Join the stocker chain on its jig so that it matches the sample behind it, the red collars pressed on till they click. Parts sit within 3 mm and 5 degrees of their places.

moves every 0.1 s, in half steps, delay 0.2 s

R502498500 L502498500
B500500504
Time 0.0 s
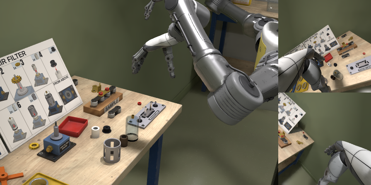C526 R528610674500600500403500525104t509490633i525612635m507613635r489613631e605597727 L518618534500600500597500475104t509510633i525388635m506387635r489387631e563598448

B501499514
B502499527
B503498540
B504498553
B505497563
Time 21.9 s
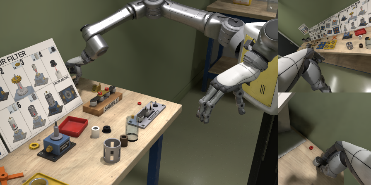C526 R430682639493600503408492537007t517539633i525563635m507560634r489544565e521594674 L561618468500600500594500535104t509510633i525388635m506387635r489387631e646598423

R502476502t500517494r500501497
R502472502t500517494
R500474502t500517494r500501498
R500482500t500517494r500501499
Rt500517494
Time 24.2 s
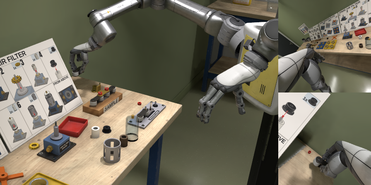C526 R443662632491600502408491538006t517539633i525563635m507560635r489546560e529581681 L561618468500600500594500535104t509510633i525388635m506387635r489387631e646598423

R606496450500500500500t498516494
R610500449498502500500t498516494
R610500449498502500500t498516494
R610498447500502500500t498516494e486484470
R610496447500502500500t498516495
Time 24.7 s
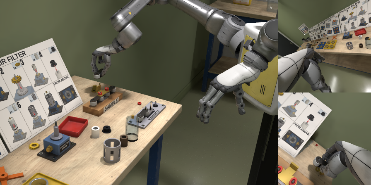C526 R466660620488599502409488539006t517539633i525563635m507560635r489546560e531578682 L561618468500600500594500535104t509510633i525388635m506387635r489387631e646598423

R614496446500502500500t497516495
R614498448500502500500t497516495
R609498445t497516494
R607502444500502500500t497516494
R605506446500502502500t497516494e458498392
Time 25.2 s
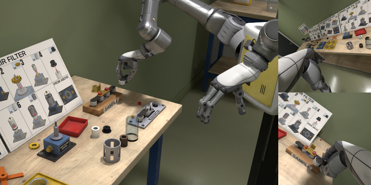C526 R497659604486599501410487541006t517539633i525562635m507560635r489546560e524574669 L561618468500600500594500535104t509510633i525388635m506387635r489387631e646598423

R598514452t497516494e461504387
R586524460t497516494e470502384
R562534473t497516494e478504402
R533538489t497516495e485514438
R512530500t497516495
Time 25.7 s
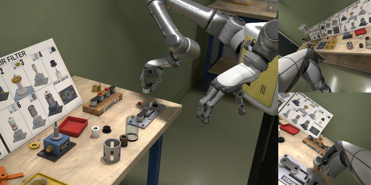C526 R519662592484599501410485542006t517539633i525562635m507560635r489546560e516574646 L561618468500600500594500535104t509510633i525388635m506387635r489387631e646598423

R503514504t497516495
Rt496516494
Rt496516494
Rt496515494
R502500502t496515494
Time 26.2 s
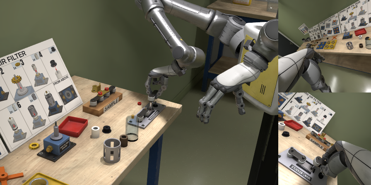C526 R523668591485599502410486542006t517539633i525562635m507560635r489546560e514577638 L561618468500600500594500535104t509510633i525388635m506387635r489387631e646598423

R503500504502500498500t496515494
R503502504504502497500t496516495
R503504504t496516495
R503506504t496516495
R499504504t496516495
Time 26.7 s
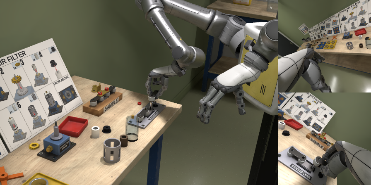C526 R523668591486599503410486542006t517539633i525562635m507560635r489546560e514577637 L561618468500600500594500535104t509510633i525388635m506387635r489387631e646598423

R498502502t496516495
R502502502t496515495
R504502501t495515494
R505500503t495515494
R503500504t495515494
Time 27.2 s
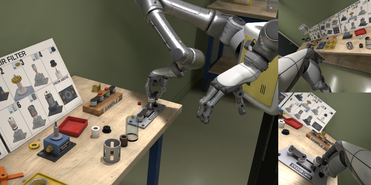C526 R523670591486599503410486542006t517539633i525562635m507560635r489546560e513578637 L561618468500600500594500535104t509510633i525388635m506387635r489387631e646598423

R501502506t495515495
Rt495515495
R500502502t495515495
R500502500t495515495i499491497
Rt495515495
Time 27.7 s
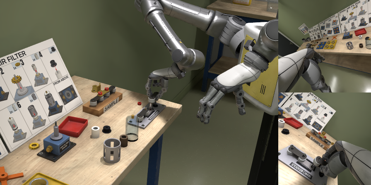C526 R523671591486599503410486542006t517539633i525562635m507560635r489546560e513579637 L561618468500600500594500535104t509510633i525388635m506387635r489387631e646598423

R502500502t495515495
Rt495515495
Rt495515495
Rt494515495
Rt494515495
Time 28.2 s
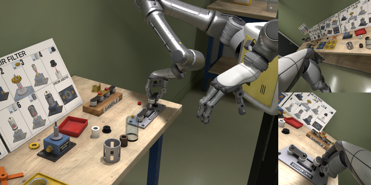C526 R523671591486599503410486542006t517539633i525562635m507560635r489546560e513579636 L561618468500600500594500535104t509510633i525388635m506387635r489387631e646598423

R501500504t494515495
Rt494515495
Rt494515495
Rt494515495
Rt494515495
Rt494515495
R500500502t494515495
R500504502t494515495
R500508502500502500500t494515495
R500510502t494515495
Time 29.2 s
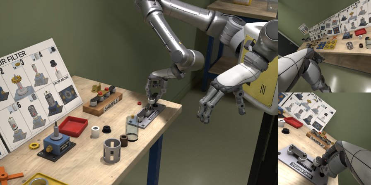C526 R523672591486599503410486542006t517539633i526562635m507560635r489546560e513580637 L561618468500600500594500535104t509510633i525388635m506387635r489387631e646598423

R500512502t494515495m499493497
R502512502t494515495
R502512502t494515495
R502512502t493515495
R505514503t493515495
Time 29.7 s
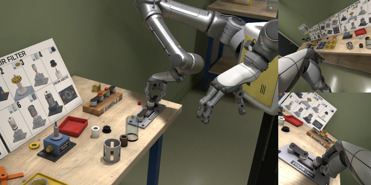C526 R523675591486599504411486543006t517539633i526562635m507560635r489546560e512582635 L561618468500600500594500535104t509510633i525388635m506387635r489387631e646598423

R505514503t493515495
R503512504t493514494
R502510502t495511496i499493497m499494497
Rt498504499i500498499m500498499
Rt500500501i500501500m500501500
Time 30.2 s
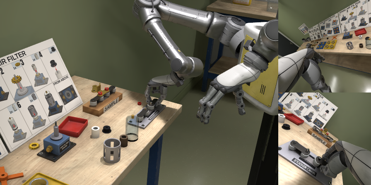C526 R523679591486599504411486543006t517539633i526562635m507560635r489546560e511586634 L561618468500600500594500535104t509510633i525388635m506387635r489387631e646598423

Rt500499500
Ri500501500m500501500
Rt500499499m500501500
Rt500497500i500503500m500503500
Rt499492501i500507500m500509500r500499503
